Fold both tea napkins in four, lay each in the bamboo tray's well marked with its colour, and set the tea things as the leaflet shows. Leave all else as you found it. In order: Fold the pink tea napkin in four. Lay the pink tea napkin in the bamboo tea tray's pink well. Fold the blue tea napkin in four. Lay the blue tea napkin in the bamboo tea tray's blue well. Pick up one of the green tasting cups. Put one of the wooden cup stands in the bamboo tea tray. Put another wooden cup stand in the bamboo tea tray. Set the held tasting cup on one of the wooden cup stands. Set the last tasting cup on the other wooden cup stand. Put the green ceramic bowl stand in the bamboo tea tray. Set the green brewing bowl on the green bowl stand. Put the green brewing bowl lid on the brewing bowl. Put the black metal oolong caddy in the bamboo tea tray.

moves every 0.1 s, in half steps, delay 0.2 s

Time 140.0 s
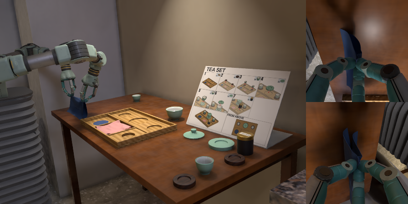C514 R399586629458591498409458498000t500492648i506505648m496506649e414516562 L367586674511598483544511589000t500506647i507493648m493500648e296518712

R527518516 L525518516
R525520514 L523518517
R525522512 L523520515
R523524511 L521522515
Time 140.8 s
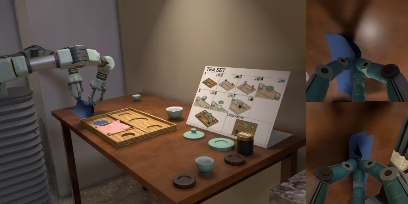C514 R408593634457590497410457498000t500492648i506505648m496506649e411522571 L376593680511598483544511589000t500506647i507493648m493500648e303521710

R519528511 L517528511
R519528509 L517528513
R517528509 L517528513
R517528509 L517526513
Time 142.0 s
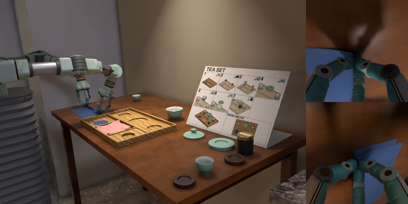C514 R417606640457590497410457498000t500492648i506505648m496506649e405534584 L385606686511598483544511589000t500506647i507493648m493500648e310529706

hold
R498494496t500509495i491492493m510490492 L500496500t500493496i489509493m512503493
R502490498t500501497i499497496m501496495 L502496502t500502499i497504496m503498497
R504488498t500491499i508503499m491502498 L506494502t500511500i507499498m493492499
R504486498t500488499i511505499m487504498 L506492504t500513500i510497498m490490499
R502484498t500488500i512506501m487504500 L506488502t500513500i511496499m489490500
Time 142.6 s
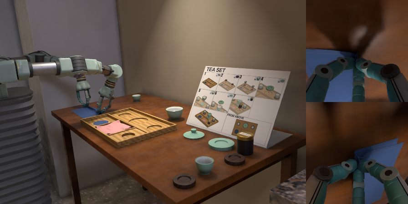C514 R417606641458590497409458498000t500492647i506505647m496506648e404534585 L385606686511598483544511589000t500506647i507493648m493500647e310530706

R500484500t500494500i507503501m492503501 L506486502t500506500i506497500m493495500
R498486498t500499500m497502501 L504488500
hold
hold
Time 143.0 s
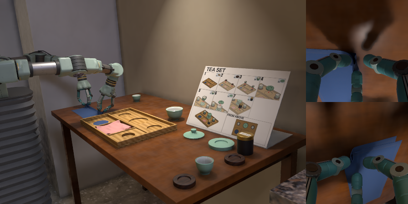C514 R418604641458591497409458498024t500479647i517510647m483509646e403534586 L386605687511598483544511589024t500520646i517490646m483490646e311529706

Lt500499500i500500501m500501501
hold
hold
Lm501500500
R494498494
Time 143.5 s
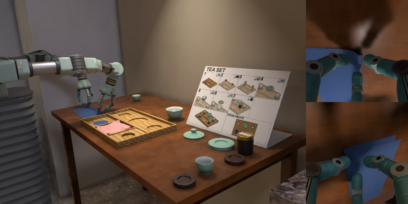C514 R418603641458591497409458498025t500480647i518510647m482510647e403534587 L387604687511598483544510589024t500520646i518490647m482490647e312529706

R492498492
hold
hold
hold
R494486496 L500484498
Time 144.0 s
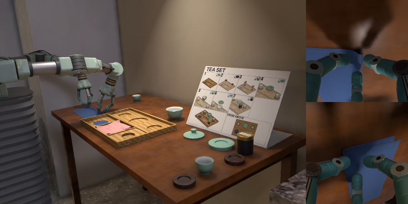C514 R418603641458591497409458498025t500480647i518510647m482510647e404533586 L387604687511598483544510589024t500520646i518490647m483490647e312529706

R496474496 L500472500
R496464496502498498500 L500462498504502498500
R498462496504496496500 L498462496506504496500
R498472496 L498472496
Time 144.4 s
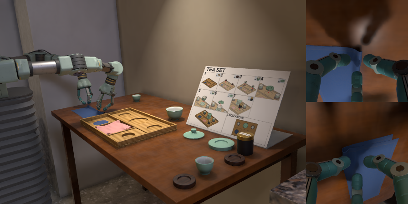C514 R418601641458591497409458498025t500480647i518510647m482510647e404532585 L387602687511598483544510589024t500520646i518490647m483490647e312528706

hold
R496494496500500498500
hold
hold
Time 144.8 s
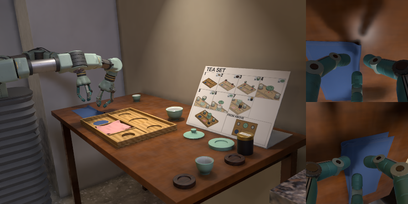C514 R418597641459591497409459496025t500480647i518510647m482510647e405529584 L387598687513598485546507588024t500520646i518490647m483490647e311525706

hold
R494492500505492490500t500492500i507504500m493504500 L489490485508508496500t500508500i507496500m493496500
R492486506509484483500t500486500i512507500m488507500 L480484473516514493500t500514500i512493500m488493500
R487480515514478475500m489506500 L469480456523520489500
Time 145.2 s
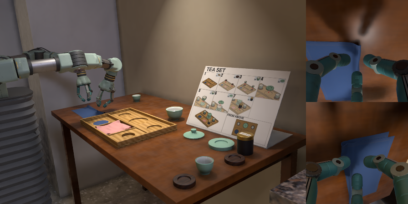C514 R418597641460592497408460496025t500480647i518510647m482510647e405528583 L387598687513598485546507588024t500520646i518490647m483490647e311525706

R483480519516476475500 L463482444523520487500
R480482525516476473500 L464484438523520487500
R478488529516476473500 L468488436523520489500
R480490531514478475500 L476490440523520489500
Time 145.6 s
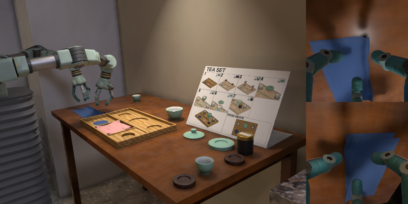C514 R417595644473596500405473482051t500466647i529517647m471517647e407523580 L382595681518598496555494583050t500533647i529484647m471483647e308521707

R478494531511478477500 L485494443521520491500
R480496531507478480500 L493498447520518493500
R478500535503478484500 L499502448518518495500
R478504537501480486500 L505502448518518497500e548484467
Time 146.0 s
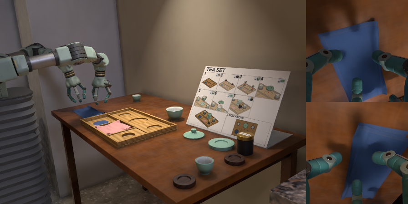C514 R414594650487599505406489468052t500466647i530517647m471517647e407519579 L379594671524597506564480574052t500534646i529483647m471483647e309517706

R474506538499480488500 L509504446516518497500e550486463
R472510540499480488500 L513506445518518497500
R472512540497480488500 L515508443516518497500
R474514538499482488500 L517508447516516497500
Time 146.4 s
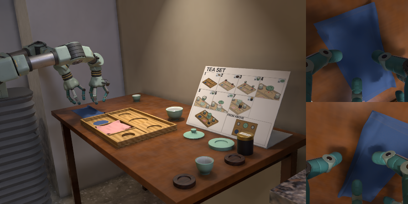C514 R411595656494600504410497457052t500466647i530517647m471517647e403519585 L380595663527595513570471565052t500534646i529483647m471483647e316514701

R476514535499484490500 L519508453514514497500
R480512529498488492500 L516508463512512497500
R483508521498490494500 L514508473508508496500
L507504484504506498500
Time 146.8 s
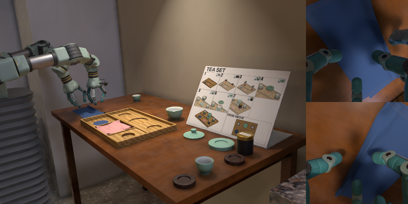C514 R407598663500600502415501448052t500466647i530517647m471517647e398520593 L383597655530593519576465555052t500534646i529483647m471483647e325513694

R494500504
hold
hold
hold
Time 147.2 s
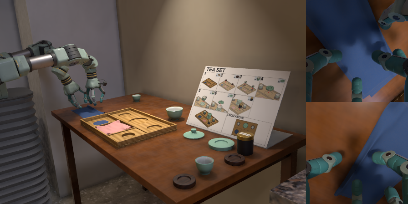C514 R405599665502600502417503445052t500466647i530517647m471517647e395521596 L385598653531593521577462552052t500534646i529483647m471483647e329513691

hold
hold
R500496498
R502496498
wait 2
R498498498
hold
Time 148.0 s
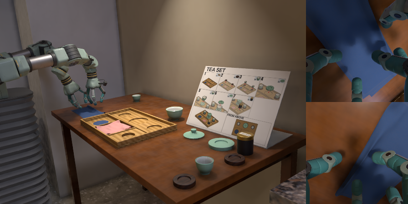C514 R406599666502600502417503445052t500466647i530517647m471517647e395521597 L385598652531593521577462552052t500534646i529483647m471483647e329513691

hold
R496512498 L500510498
R496526496 L504524498
R494538496 L504536498
R496540498 L506536500
R496536498 L504530500
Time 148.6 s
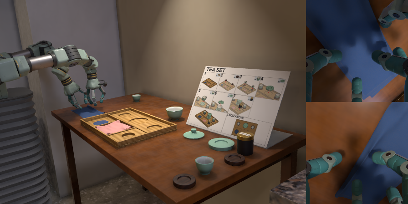C514 R405600666502600502417503445052t500466647i530517647m471517647e395523597 L385600652531593521577462551052t500534646i529483647m471483647e329515691

R496528498 L502526498
R496522496 L500518498
R498514496 L502514498
hold
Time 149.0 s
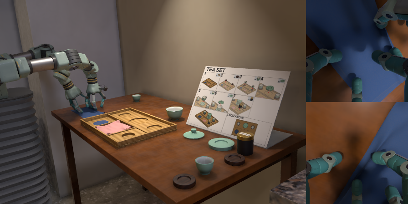C514 R405607666502600501417503445052t500466647i530517647m471517647e394527598 L386606653531593521577463552052t500534646i529483647m471483647e330519691

hold
hold
Rt500505500i496498500m504498500 Lt500495500i495502500m504503500
hold
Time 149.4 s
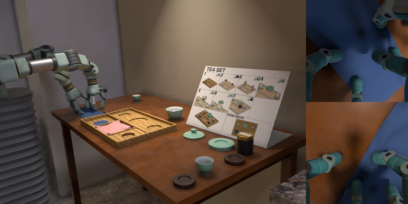C514 R405609666502600502417503445052t500466647i529517647m471517647e394528598 L386607653531593521577462551051t500534646i529484647m471483647e331521690

R498504496t500505500i496498500m504498500 Lt500495500i495502500m505502500
Rt500505500i496498500m504498500 L498500498t500495500i495502500m505502500
Rt500505500i496498500m504498500 Lt500495500i495502500m505502500
Rt500505500i496498500m504498500 Lt500495500m504502500
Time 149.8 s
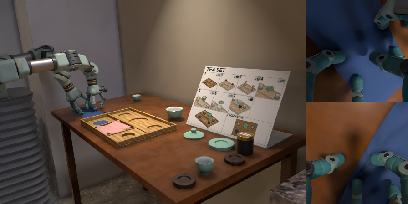C514 R405609666502600502417503445044t500471647i526515646m473515646e394528598 L387608653531593521577462551042t500529646i525486647m475486647e331521690

Rt500505500i497498500m504498500 Lt500495500i496502500m504502500
Rt500505500i497498501 Lt500495500i496502500m504502500
Rt500505500i497498501m503498501 Lt500495500i496502500m504502500
Rt500505500i497498501m503498501 Lt500495500i496502500m504502500
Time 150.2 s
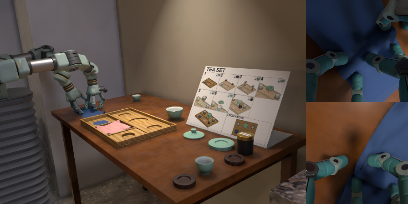C514 R405609666502600502417503445034t500477647i522513646m478513646e394528598 L386608653531593521577462552031t500523646i521488647m479488647e331521690

Rt500505500i496498500m503498500 Lt500495500i496502500m504502500
Rt500505500i496498500m504498500 Lt500495500i496502500m504502500
Rt500505500i496498500m504498500 Lt500495500i496502500m504502500
Rt500505500i497498500 Lt500495500i496502500m505503500
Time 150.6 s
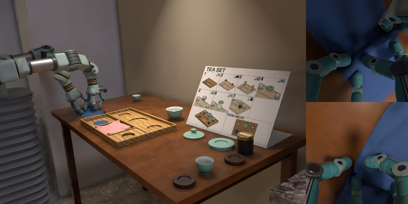C514 R405609666502600502417503445024t500483647i519511646m481511646e394528598 L386608653531593521577462551020t500517646i516491647m484491647e331521690

Rt500505500i497498501m503498501 Lt500495500i495503500
Rt500505500i497498501m503498501 Lt500495500i495503500m505503500
Rt500505500i497498501m503498501 Lt500495500i495503500m505503500
Rt500505500i496498500m504498500 Lt500495500i495503500m505503500
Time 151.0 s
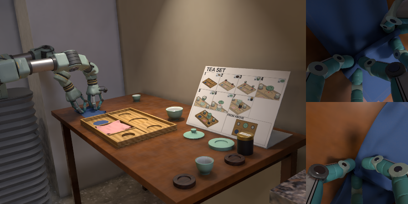C514 R405609666502600502417503445014t500489647i514508646m485508646e394528598 L386608653531593521577462552009t500511647i512493647m489493647e331521690

R498504496t500505500i496498500m505498500 Lt500494500i494503499m506503499
Rt500506500i496498500m505498500 L498498498t500493499i493504498m507503499
Rt500506499i496497500m501500500 Lt500497498i496503498m508504498
Rt500502499i495497500 L496500498t500495497i494504497m506503497
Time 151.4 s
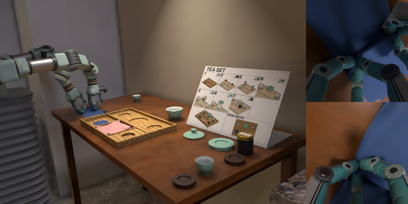C514 R405609666502600502417503445005t500494647i510506647m489507647e394528598 L386608653531593521577462551003t500507648i510494649m491495648e331521690

R496506494t500502498i494496499m500499499 Lt500490495i489507494m510506494
Rt500507496i495497497m506496497 Lt500487494i485509491m514508491
R496504496t500511495i492495495m510494495 Lt500486494
Rt500513494i491494493m513493494 L498500498
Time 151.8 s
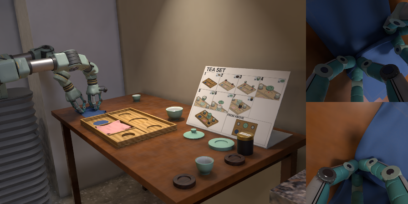C514 R405608665502600502417503445003t500494648i508505648m488507647e394528598 L386608652531593521577462551002t500507648i509494649m492496649e331521690

R494504496
L496502498
hold
R496504496500500500500 L496502498
R496504496
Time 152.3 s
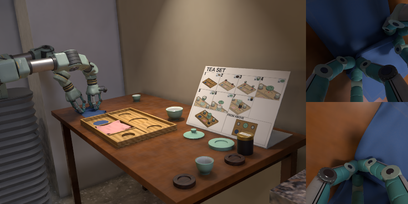C514 R405609665503600502417503445001t500496648i507503646m489508647e395528597 L386608652531593521577462552002t500506648i509493649m492495649e331521691

hold
R494504494 L496502498
hold
hold
L498504496
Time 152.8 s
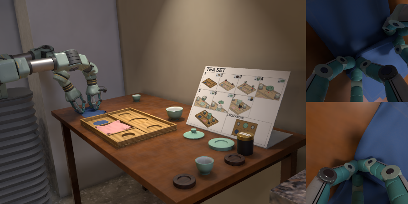C514 R404609665503600502417503445001t500496648i507503646m489508647e395528597 L386608652532593521577462551002t500506649i509493649m492495649e331521691

R496502496
hold
L498502498
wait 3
R496494496 L498496498
R496484496 L498486498
R498472496 L498474498
R498458496 L498462498
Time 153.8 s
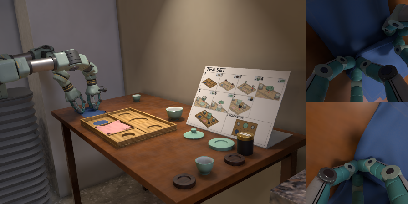C514 R404608665502600502417503445001t500496648i507503646m489508647e395527597 L386608652531593521577462552002t500506648i509493649m492495649e331521690

R498450496 L498454498
R496448496 L498450498e494462498
R498450498 L498450498e494464498
R498458498 L498458496
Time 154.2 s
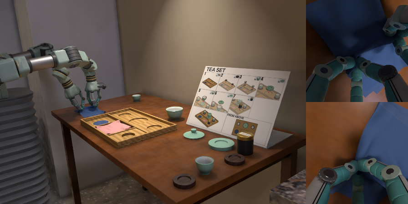C514 R404602665503600502417503445001t500496648i507503646m489508647e395524596 L385602652531593521577462552002t500506648i509493649m492495649e330518691

R498472498 L498472496
hold
hold
hold
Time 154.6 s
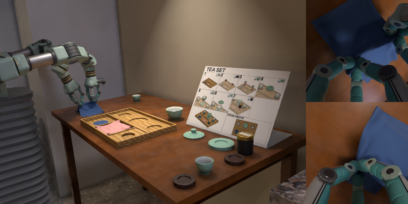C514 R404596665503600502417503445001t500496648i507503646m489508647e395519596 L385596652531593521577462551002t500506648i509493649m492495649e329512691

R500486496 L498486498
R498474496 L498474498
R498458496 L498458498
R496448496 L496448496
R494444494 L494442496
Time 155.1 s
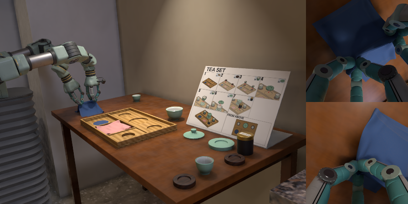C514 R404595665503600502417503445001t500496648i507503646m489508647e395518595 L385594652531593521577462552002t500506648i509493649m492495649e328510691

R492442494 L492442494
R492444492 L490446493
R490446491 L489448489
R487450485 L485450487
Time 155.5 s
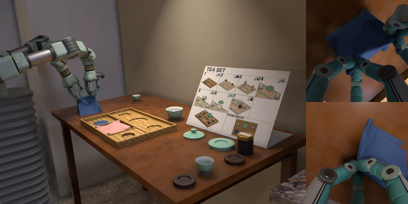C514 R403586664503600502417503445001t500496648i507503646m489508647e395512594 L385585652531593521577462552002t500506648i509493649m492495649e326505690

R481450479 L479452481
R479456475 L475456476
R477460475 L473464476
R481470477 L479472481
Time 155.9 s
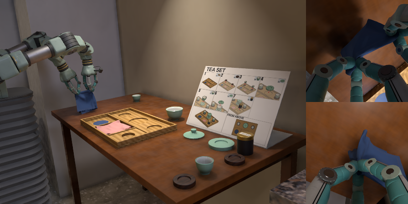C514 R401578663503600502417503445001t500496648i507503646m489508647e395506592 L383577650531593521577462552002t500506648i509493649m492495649e324499690

R485478483 L483480485
R491488487 L490486491
L494492494
hold
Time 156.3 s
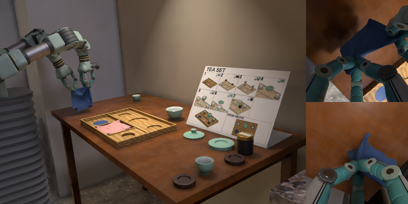C514 R398572659503600502417503445001t500496648i507503646m489508647e396501588 L379572647531593521577462552002t500506649i509493649m492495649e323495689

R498496498
hold
hold
hold
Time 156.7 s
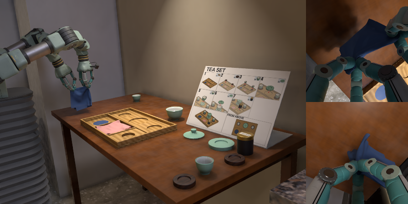C514 R398572659502600502417503445001t500496648i507503646m489508647e396501588 L379572646531593521577462552002t500506649i509493649m492495649e323495689

R498498498
hold
B500499500
B500490500
B500475500
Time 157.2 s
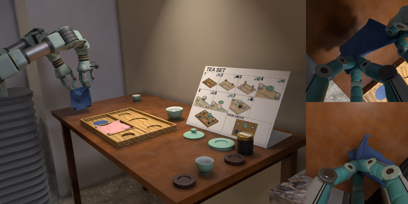C514 R398572659503600502417503445001t500496648i507503646m489508647e396501588 L379572646531593521577462551002t500506649i509493649m492495649e323495689

B500459501
B500448501
B500443500
B500445500
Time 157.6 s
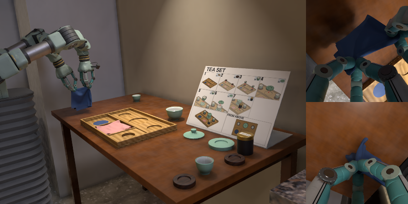C514 R402572653503600501417503445001t500496648i507503646m489508647e401500580 L382572640532593520577462552002t500506649i509493649m492495649e328495681

B500454500
B500468501
B500485500
hold
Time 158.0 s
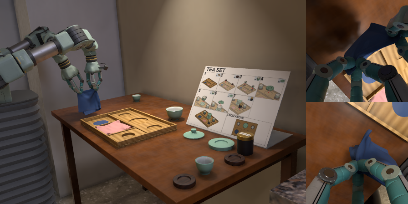C514 R416572632502600503417503445001t500496648i507503646m489508647e413501562 L397571619531593522577462551002t500506649i509493649m492495649e340495663

hold
hold
hold
hold
